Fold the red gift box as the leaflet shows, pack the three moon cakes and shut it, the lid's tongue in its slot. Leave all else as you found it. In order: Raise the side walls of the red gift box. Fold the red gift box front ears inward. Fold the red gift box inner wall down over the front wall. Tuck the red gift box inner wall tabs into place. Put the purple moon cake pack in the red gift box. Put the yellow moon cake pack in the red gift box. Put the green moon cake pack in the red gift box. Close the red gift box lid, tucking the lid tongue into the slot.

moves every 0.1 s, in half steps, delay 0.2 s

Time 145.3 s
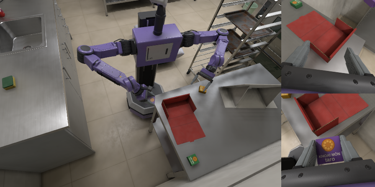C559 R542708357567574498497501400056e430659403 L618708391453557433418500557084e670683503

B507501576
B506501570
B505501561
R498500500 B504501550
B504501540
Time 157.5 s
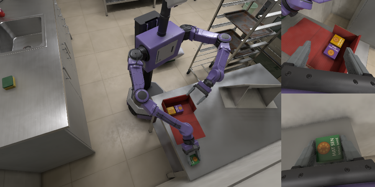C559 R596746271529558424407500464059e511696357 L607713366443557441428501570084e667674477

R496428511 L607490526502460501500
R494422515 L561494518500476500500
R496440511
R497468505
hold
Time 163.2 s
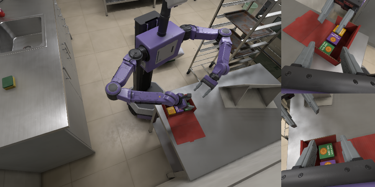C559 R594716355582556514517499402046e465685363 L607714377434558452441500581052e668678482

R426498359500532491500 L435558525500544500500
R426508359500534491488 L463536516
R428520360500532491500 L484514507500510500500
R427534365499532493489
R432554372499530493500
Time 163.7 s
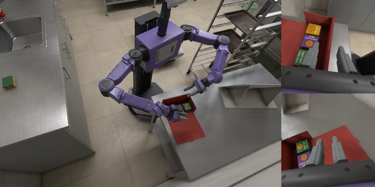C559 R579715325586551495494500400023e458685368 L592723382422558477472500596044e665683473

R437574384498528495488 L501500498
R449602407500522496500
R462616433499516497500
R478594462
R489558482498506499500
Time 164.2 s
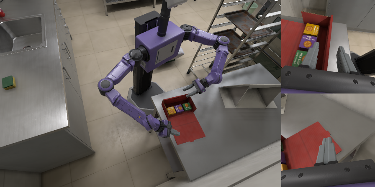C559 R567730303586547481478500403000e458688368 L592723382421558478473500596044e665683473

hold
hold
hold
hold
R503516502 L499526502
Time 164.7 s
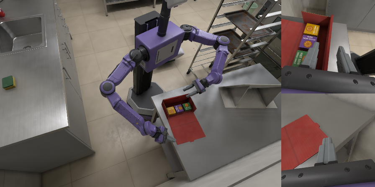C559 R566737301586547478475500403000e459690368 L592723382421558478473500596044e665683473

R505532503 L498550503
R506544506 L498566503
R507542504 L498564503
R505536503 L499550502
R503524502 L499538502
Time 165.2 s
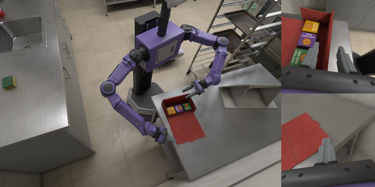C559 R567743302586547478475500403000e460692367 L592732383421557478473500596044e665687472

R501516503
L499512502
hold
L500502500500500500460
L500500500500500500460
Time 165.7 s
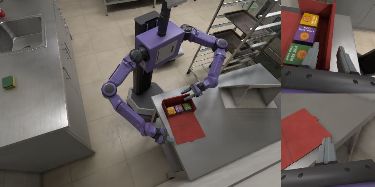C559 R567746302586547478475500403000e461693367 L591736383421557478473500596044e665690472

L500500500500500500460
L500500500500500500486
L499500502
L500500504492500498500
L497500510482500495500
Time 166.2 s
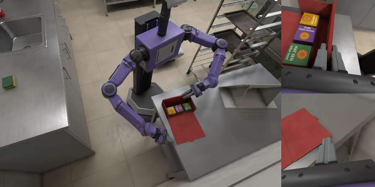C559 R567746302586547478475500403000e461693367 L591737383421557478473500596013e665690472

L498500512474500492500
R503498502e503508499 L497498514473500491500
R524498507 L499500511480500495500
R548498513
R567496520
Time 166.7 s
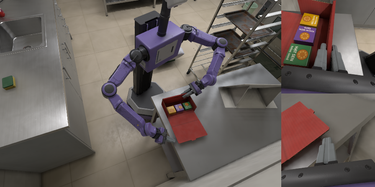C559 R569746302586547478475500403000e461694367 L591736385424557469473515595013e666690477

R572492520 L500498500500502500500
R556486515501496503500 L502500497508502502500
R534478510501490503500 L501500494516502504500
R515474506501486503500 L500500488522502506500
R505470507501482503500 L498500487526504508500
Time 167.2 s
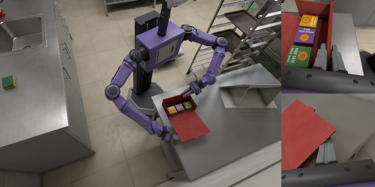C559 R579744305586547479477500403000e467694364 L591736385424557470472512595013e666690477

R499450513502478505500
R495428525502476505500 L498500496
R491414541501472507500
R488410553501472507500
R483412562501472507500
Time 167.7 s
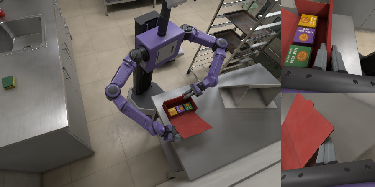C559 R578733309586551493492500400000e466691363 L592736383422557474470503595013e665690474

R483418571499472506500
R480426580499472506500 L496502502505506498500
R477434588500472504500
R476446595502472505500 L495502504
R474454598502472505500 Le496484486
